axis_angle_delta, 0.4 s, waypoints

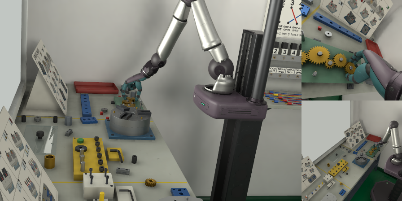R 412 -226 42, 0 0 -100, 93 -37 0, 39, tips 14 20 125, 24 75 126, 6 74 125, -10 43 56, -22 42 51. Base. Camera 830 1627 631, -26 -92 -30, -97 23 11

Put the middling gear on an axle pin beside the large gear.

position: 0.0 0.0 -0.3; gripper: 2.5; thumb: 0.2 1.6 -0.3; index: -0.1 -0.8 -0.1; middle: 0.0 -0.8 -0.2; ring: 0.0 0.0 0.0; little: 0.1 -0.1 0.1
